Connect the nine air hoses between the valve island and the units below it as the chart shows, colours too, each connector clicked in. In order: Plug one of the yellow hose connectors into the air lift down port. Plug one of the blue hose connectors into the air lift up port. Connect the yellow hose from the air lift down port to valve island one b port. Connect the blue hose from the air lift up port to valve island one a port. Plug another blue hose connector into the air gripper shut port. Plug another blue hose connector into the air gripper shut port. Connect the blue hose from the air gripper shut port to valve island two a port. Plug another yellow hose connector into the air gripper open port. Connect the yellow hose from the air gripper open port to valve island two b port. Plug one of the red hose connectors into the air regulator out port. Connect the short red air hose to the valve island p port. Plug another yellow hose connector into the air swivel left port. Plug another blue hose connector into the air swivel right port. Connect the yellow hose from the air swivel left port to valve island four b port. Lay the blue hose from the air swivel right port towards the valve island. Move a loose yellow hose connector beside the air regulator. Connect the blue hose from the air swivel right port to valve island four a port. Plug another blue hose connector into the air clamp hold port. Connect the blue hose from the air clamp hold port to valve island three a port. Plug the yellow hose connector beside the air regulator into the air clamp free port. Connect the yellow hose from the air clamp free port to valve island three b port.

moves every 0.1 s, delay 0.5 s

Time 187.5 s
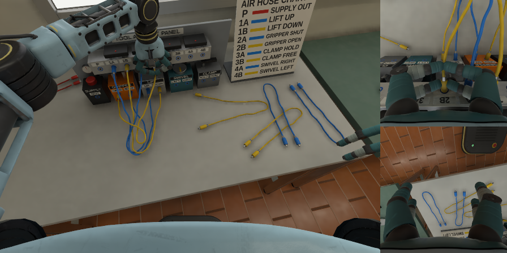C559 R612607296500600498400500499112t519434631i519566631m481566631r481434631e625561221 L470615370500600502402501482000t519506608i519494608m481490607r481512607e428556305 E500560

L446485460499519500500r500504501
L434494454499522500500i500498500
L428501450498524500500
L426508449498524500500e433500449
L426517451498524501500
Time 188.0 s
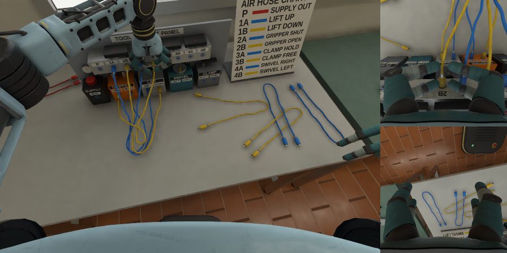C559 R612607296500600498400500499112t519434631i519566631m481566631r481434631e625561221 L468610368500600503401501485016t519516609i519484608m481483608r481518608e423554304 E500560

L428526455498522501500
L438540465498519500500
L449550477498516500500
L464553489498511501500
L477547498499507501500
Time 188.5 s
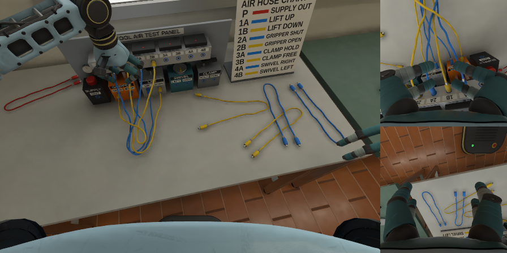C559 R612607296500600498400500499112t519434631i519566631m481566631r481434631e625561221 L446607352502600503401501512028t519522609i519478609m481478609r481522609e398555291 E500560

L488532501
hold
hold
L499502499
hold
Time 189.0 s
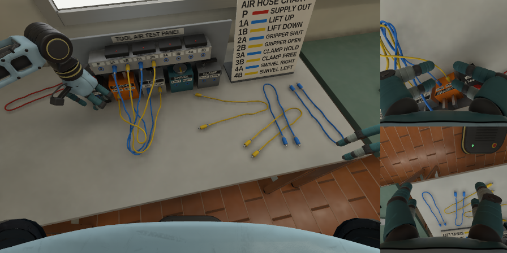C559 R613607296500600498400500499112t519434631i519566631m481566631r481434631e625561222 L423622341502600500407502536028t519522609i519478609m481478609r481522609e384558275 E500560

hold
hold
hold
B501503501
B505510505
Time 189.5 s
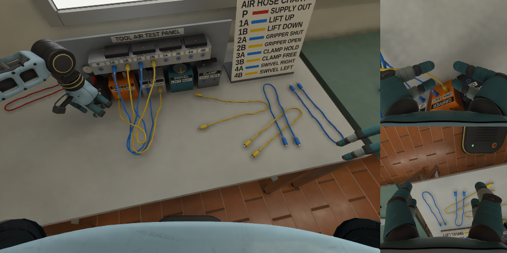C559 R612607296500600498400500499112t519434631i519566631m481566631r481434631e625561222 L420630341501600500408501539028t519522609i519478609m481478609r481522609e384560275 E500560

B511522510
B517534516
B521544521
B525552525
B528557527
B529560528
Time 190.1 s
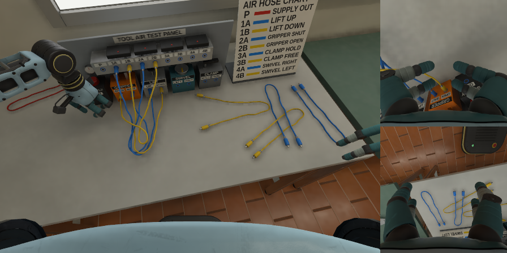C559 R612608296499600498400499499112t519434631i519566631m481566631r481434631e625561222 L419630342501600500408500539028t519522609i519478609m481478609r481522609e384560276 E500560

B528560528
B527558527
B525553525
B522545522
B517536517
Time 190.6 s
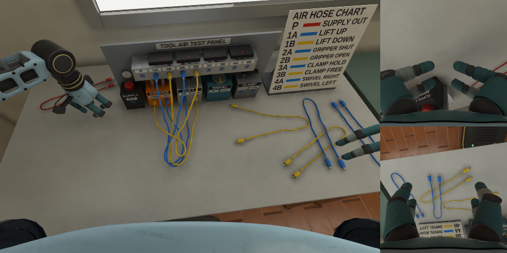C559 R612607296500600498400500498112t519434631i519566631m481566631r481434631e628561219 L420630341501600500408501539028t519522609i519478609m481478609r481522609e388560274 E500560

B512525512
B506512506
hold
hold
hold
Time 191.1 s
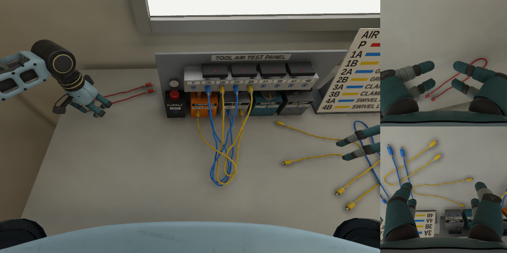C559 R613607296500600498400500499112t519434631i519566631m481566631r481434631e629561219 L421631341502600500408502539028t519522609i519478609m481478609r481522609e388560274 E500560

hold
hold
hold
hold
hold
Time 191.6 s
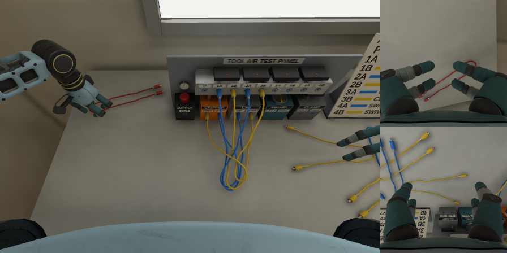C559 R612608296500600498400500499112t519434631i519566631m481566631r481434631e624561222 L420630341501600500408501539028t519522609i519478609m481478609r481522609e383560275 E500560

L492506506500503500500t500495500i500505500m500505500r500495500
L483514515500506500500
L471524526500509500500t500495500i500505500m500505500r500495500
L464529533500511500500t500495500i500505500m500505500r500495500
L461530535500512501500t500495500i500505500m500505500r500495500
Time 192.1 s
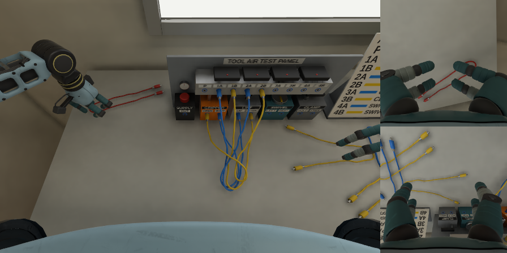C559 R613607296500600498400500499112t519434631i519566631m481566631r481434631e625561222 L420630341501600500408501539028t519522609i519478609m481478609r481522609e384560275 E500560

L463529532500512501500t500495500i500505500m500505500r500495500
L471527525501509501500t500495500i500505500m500505500r500495500
L480525516501506501500t500496500i500505500m500505500r500496500
L489519509t500497498i500504498m500504498r500496498
Lt500499500i500502500m500502500r500498500
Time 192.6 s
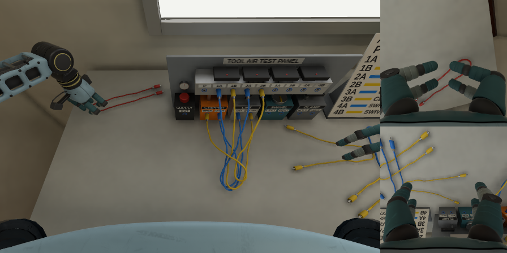C559 R612607296500600498400500499112t519434631i519566631m481566631r481434631e625561222 L412637349502600499412502547015t519516609i519484609m481483609r481516609e387562278 E500560

Lm500501500
hold
hold
hold
L499509499
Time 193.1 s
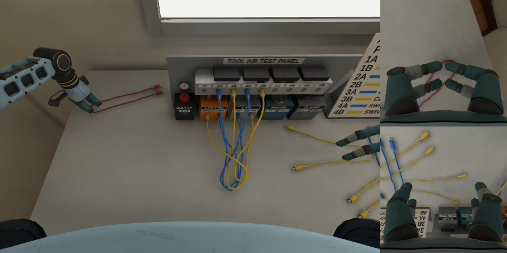C559 R612607296500600498400500499112t519434631i519566631m481566631r481434631e625561221 L403647357501600498417502555003t519509609i519491608m481490608r481510608e394567285 E500560

L499519499
L499525499
L499525499
L500521499
L500516498
L501510492
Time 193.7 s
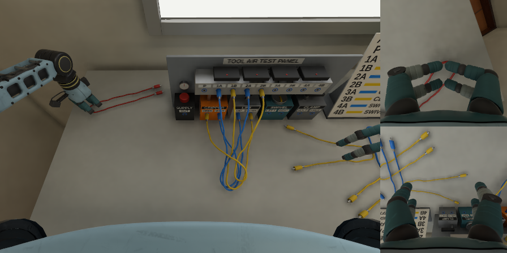C559 R612607296500600498400500499112t519434631i519566631m481566631r481434631e625561222 L403649358501600499417501556003t519510609i519491609m481491609r481509609e395568285 E500560

L502505484
L505503472e478493481
L507503462
L508503454i500499501
L508503450
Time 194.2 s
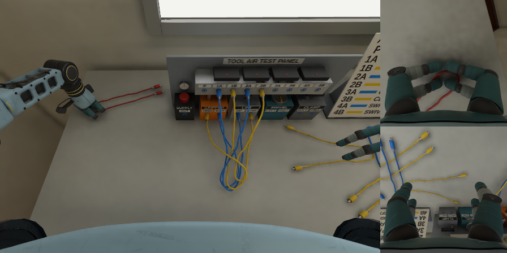C559 R612607296500600498400500499112t519434631i519566631m481566631r481434631e625561222 L403657358501600499417501556002t519509609i519491609m481491609r481509609e398572287 E500560

L509503448m500499501r500501501
L509502448i500498502m500499502
L510502448
L510502448t500501502r500501502
L509502448
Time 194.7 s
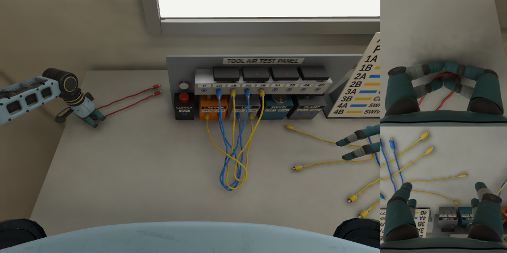C559 R612607296500600498400500499112t519434631i519566631m481566631r481434631e625561222 L405657347500600500417500556001t519509608i519492608m481491608r481509608e390570280 E500560

L509502448i500498502
L509503447i500498502
L510503447
L510503447
L510503447m500498501
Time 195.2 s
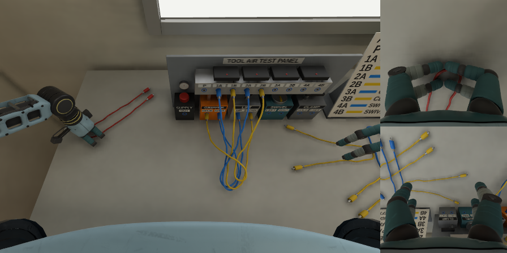C559 R612607296500600498400500499112t519434631i519566631m481566631r481434631e625561222 L408657329500600500417500556001t519509609i519491609m481491609r481509609e381566268 E500560

L510503447
L510503447i500498502
L510503448
L509504449
L509504450
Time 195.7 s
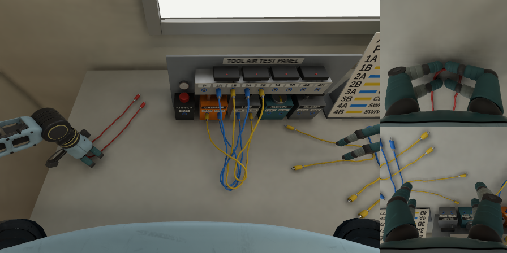C559 R612607296500600498400500499112t519434631i519566631m481566631r481434631e625561222 L412657310500600500417500556002t519509609i519491609m481491609r481509609e376562256 E500560

L508504452
L507504456i500497502
L506504462r500501501
L504504473
L502504483
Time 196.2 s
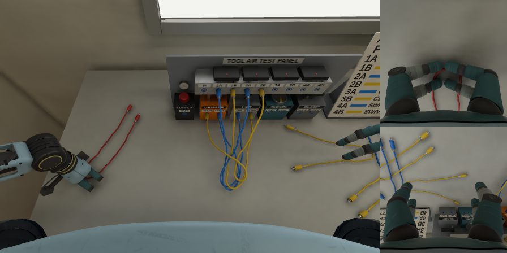C559 R612607296500600498400500499112t519434631i519566631m481566631r481434631e625561222 L416657291500600500417500556002t519509609i519491609m481491609r481509609e373558247 E500560

hold
hold
hold
Lm500499502
Lt500508501i500491502m500492502r500507501
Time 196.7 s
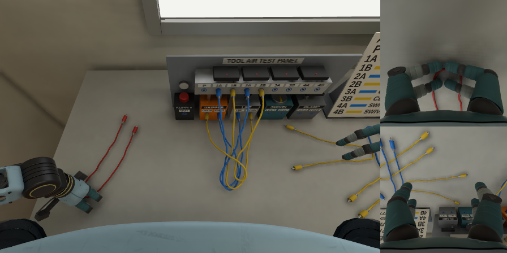C559 R612607296500600498400500499112t519434631i519566631m481566631r481434631e625561222 L418657278500600500417500556002t519509609i519491609m481491609r481509609e373554241 E500560

L500503497t500517500i500482501m500483501r500516500
L499500497t500517500i500480501m500481501r500518500
L498491501t501516501i500482501m500482501r500517501
L498479507t501510500i500487500m500487500r500512500
L499466523500499500500t500501500i500496500m500492500r500507500
L503459539500498500500t499498500i500501500m500497500r500502500
L512462555500495500500t499497500i500503500m500501500r500499500
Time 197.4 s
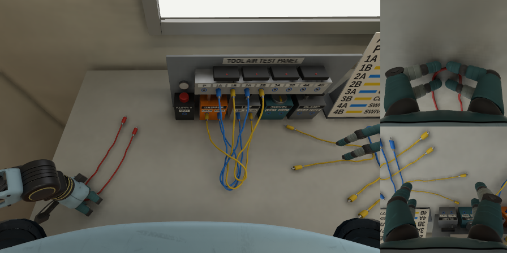C559 R612607296500600498400500499112t519434631i519566631m481566631r481434631e625561222 L419657277500600499417501556011t519514609i519487609m481487609r481513609e373553240 E500560

L522471565500492500500m500503500r500498500
L534483569500489500500r500497500e511530561
L543493569500486500500
L549499568500485500500
L551502566500484501500
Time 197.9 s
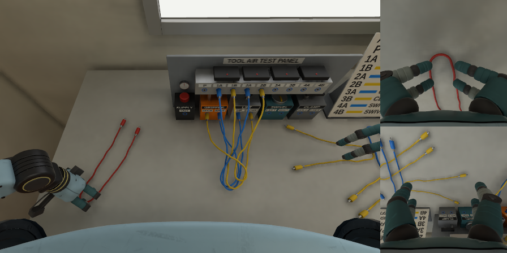C559 R613607296500600498400500499112t519434631i519566631m481566631r481434631e625561222 L419649282500600499416501555033t519525609i519475609m481475609r481525609e373551239 E500560

L549503562500485500500
L544505557501486500500
L533510545501488500500
L522515532501491500500
L512514518
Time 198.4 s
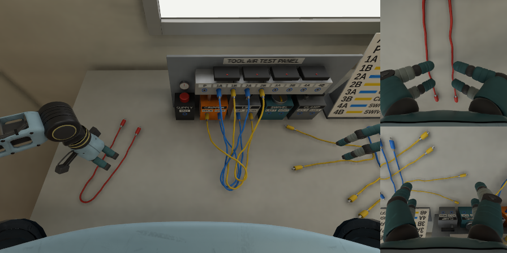C559 R613607296500600498400500499112t519434631i519566631m481566631r481434631e625561222 L431643306501600498410501543028t518522609i519478609m481478609r481522609e377561259 E500560

hold
hold
hold
hold
hold
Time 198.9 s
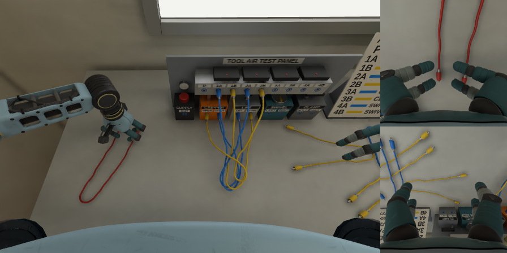C559 R612607296500600498400500499112t519434631i519566631m481566631r481434631e625561222 L446645327500600497403501526028t518522609i519478609m481478609r481522609e390570280 E500560

L502511499500503500500t500495500i500505500m500505500r500495500
L504522498500506500500
L505529497500507500500t500495500i500505500m500505500
L503528498t500495500i500505500m500505500r500495500
L501523498t500495500i500505500m500505500r500495500
L500517498t500495500i500505500m500505500r500495500
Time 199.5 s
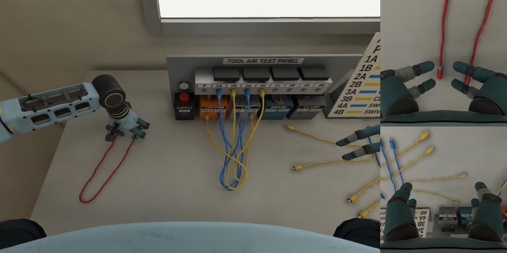C559 R612607296500600498400500499112t519434631i519566631m481566631r481434631e625561222 L447648329501600498403501524028t518522609i519478609m481478609r481522609e393572281 E500560

L499511498t500495500i500505500m500505500r500495500
L498511497t500496501i500505501m500499501r500501501
Lt500496501i500504501
Lt500496501i500504501
Li500504502
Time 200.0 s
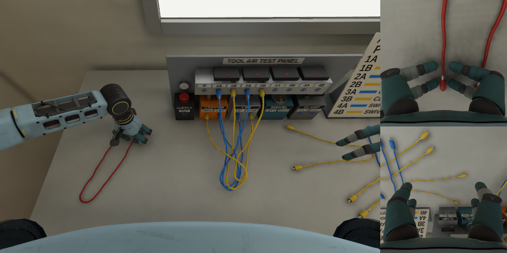C559 R612607296500600498400500499112t519434631i519566631m481566631r481434631e625561222 L449657329500600497405501530014t518514609i519485609m481485609r481515609e395575282 E500560

L498508497t501501502i500501502
L498505497t501499500i500504498m500504499r500496499
L498501497t501495496i500509493m500510494r500490494
L498494497t500492494i500513490m500514491r500486491
L498486497
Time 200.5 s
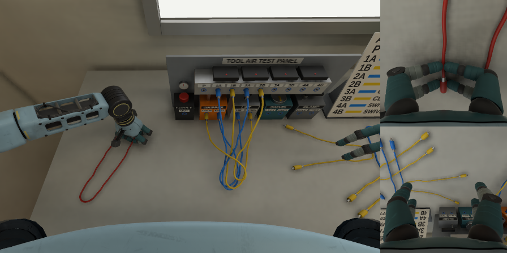C559 R612608297500600498400500499112t519434631i519566631m481566631r481434631e625561223 L449657330500600498405501530000t518507607i519491608m481487607r481513607e395576283 E500560

L499476497t500492494
L499469497r500487491
L500469498
L499473499
L500482499
L499490499
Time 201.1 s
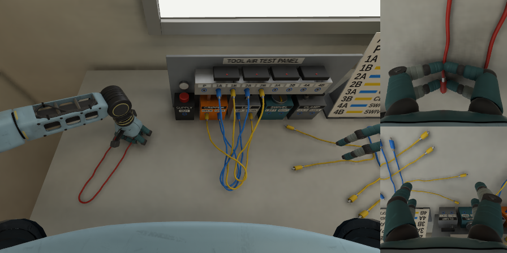C559 R612607296500600498400500499112t519434631i519566631m481566631r481434631e625561222 L449656328500600498405501530000t519507607i519493607m481488607r481512607e395575282 E500560

hold
L499498499
hold
hold
L511498498501497500500e505498506
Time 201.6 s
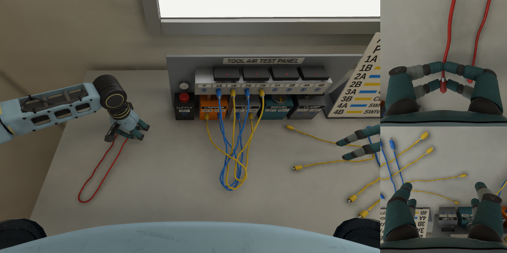C559 R612607296500600498400500499112t519434631i519566631m481566631r481434631e625561222 L449646328500600498405501530000t519507607i519493607m481488607r481511607e392572281 E500560

L524496497501495500500
L544496496501491500500
L561498496501487499500
L574498497502484499500
L581497498502483499500
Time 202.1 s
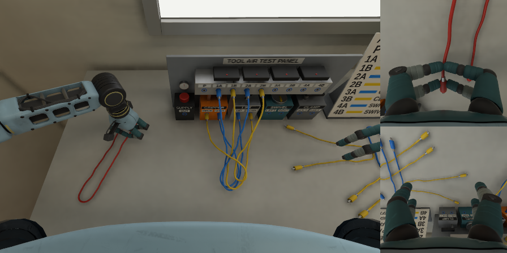C559 R612607296500600498400500499112t519434631i519566631m481566631r481434631e625561222 L449645328500600498405501530000t519507607i519493607m481488607r481511607e392571281 E500560

L581497498502483499500
L575500499502485499500t500492494
L560508501503488499500e551510517
L543515504503492499500
L524514508
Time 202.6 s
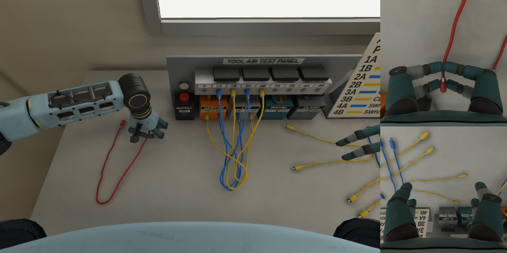C559 R612608296500600498400500499112t519434631i519566631m481566631r481434631e625561222 L468644327501600499401501516000t519507607i519493607m481488607r481511607e401574288 E500560

L511508510
L503503510
L500501508
L500500505
hold
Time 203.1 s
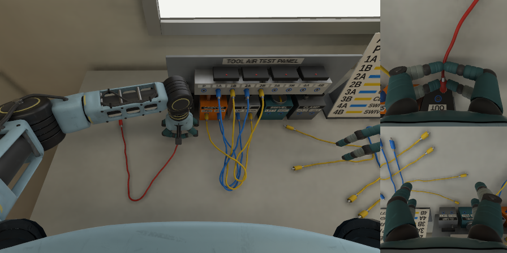C559 R612608296500600498400500499112t519434631i519566631m481566631r481434631e625561222 L492647328501600502400501499000t519507607i519493607m481488607r481511607e422579297 E500560

hold
hold
hold
L498499504
L497498508
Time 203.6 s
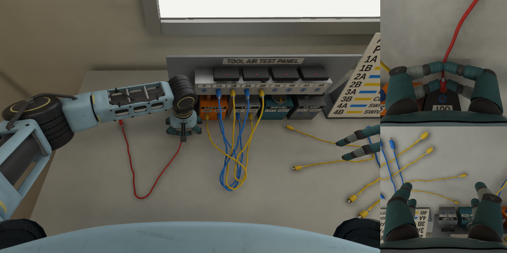C559 R612608296500600498400500499112t519434631i519566631m481566631r481434631e625561222 L494648332501600503400501498000t519507607i519493607m481488607r481511607e426580298 E500560

L498498512
L499498513
L499498513i500512490
L499499513
L499499513
L498500513m500514490
L498501512
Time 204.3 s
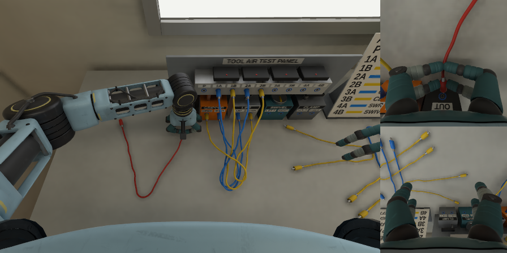C559 R612608296500600498400500499112t519434631i519566631m481566631r481434631e625561222 L494648334501600503400501498000t519507607i519493607m481488607r481511607e427580298 E500560

hold
L498500508
L498498506
L498498504
L498499501
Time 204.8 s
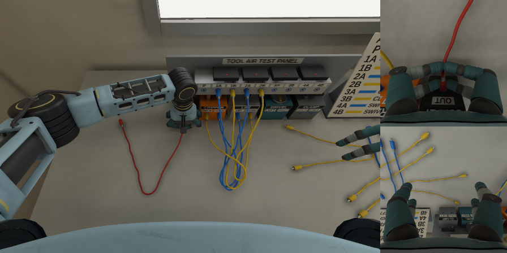C559 R612608296500600498400500499112t519434631i519566631m481566631r481434631e625561222 L494648339501600503400501499000t519507607i519493607m481488608r481511607e429579300 E500560

L498499499
L498499497
hold
hold
hold
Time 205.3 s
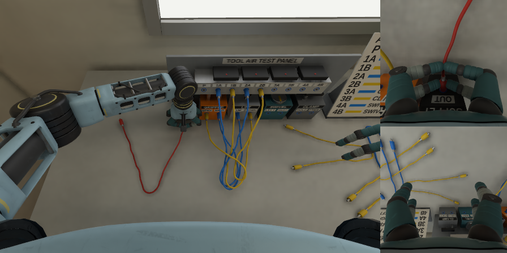C559 R612608297500600498400500499112t519434631i519566631m481566631r481434631e625561223 L494648340501600503400501499000t519507607i519493607m481488608r481511607e430579300 E500560

hold
L499499498
L499499497
hold
hold
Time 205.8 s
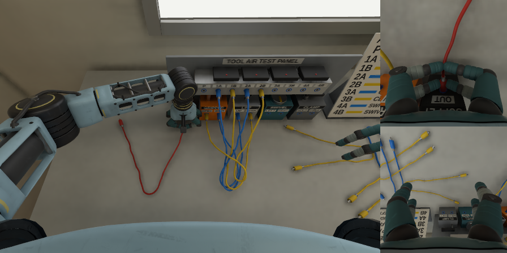C559 R612608296500600498400500499112t519434631i519566631m481566631r481434631e625561222 L494648338501600503400501498000t519507607i519493607m481488608r481511607e429579299 E500560

hold
L498498497t500494495i500510491m500512491r500489491
L498495497t500502499i500501497m500504496r500497497
L495487494t500511501i500489501m500494500r500507500
L490480490t500511502i500485502m500491501r500511502
L475477484500499500500t500514502i500484502m500490501r500512502
L459480481499498500500t500508501i500491501m500493501r500507501
L442489481498496500500
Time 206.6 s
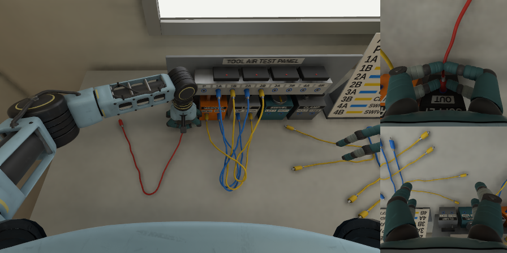C559 R612608296500600498400500499112t519434631i519566631m481566631r481434631e625561221 L494648338501600503400501498000t519507607i519493607m481488608r481511608e429579299 E500560

L430497483498494500500t500501500m500499500e441492476
L423503488498491500500e441490471
L420505493498489500500
L420506501497486500500
L421506508497483500500
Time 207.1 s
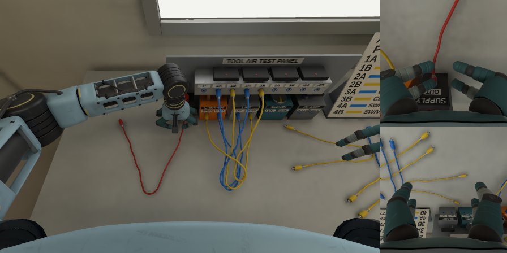C559 R612608296500600498400500499112t519434631i519566631m481566631r481434631e625561222 L487641334501600503400501497028t519522609i519478609m481478609r481522609e421577298 E500560

L425507515498482500500
L432509519498482500500
L446514517499485501500
L462517513499488501500
L478514507
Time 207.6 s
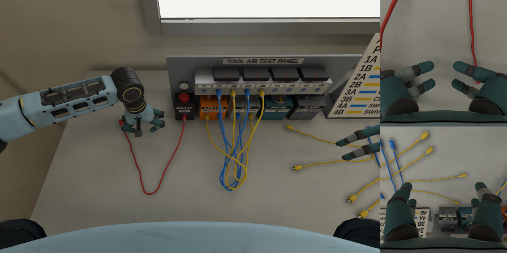C559 R612608296500600498400500499112t519434631i519566631m481566631r481434631e625561222 L459642331502600501401502484029t519522609i519478609m481478609r481522609e400574287 E500560

hold
L496503501
hold
hold
hold
